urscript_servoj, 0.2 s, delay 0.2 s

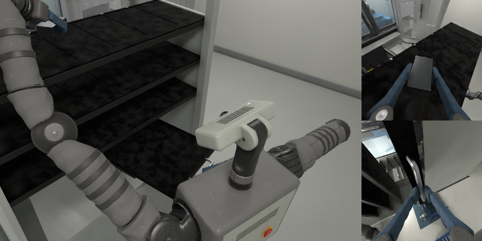R joints 49 89 -105 138 72 22 63, 337 -184 912, 57 77 -29, -31 -12 -94, 11. L joints 136 29 -82 33 -102 112 -58, 640 271 1568, 62 -52 -59, -65 -76 0, 51. Camera -303 462 1925, 62 -47 -62, -56 -83 6
servoj([0.8490, 1.5529, -1.8366, 2.4171, 1.2515, 0.3918, 1.0980]) # right
rq_move(233) # right
servoj([2.3759, 0.5037, -1.4361, 0.5711, -1.7738, 1.9493, -1.0080]) # left
rq_move(150) # left

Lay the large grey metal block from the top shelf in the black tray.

servoj([0.8472, 1.5524, -1.8386, 2.4160, 1.2474, 0.3941, 1.0982]) # right
rq_move(255) # right
servoj([2.3748, 0.5463, -1.4175, 0.6859, -1.7714, 1.9245, -0.9233]) # left
rq_move(169) # left
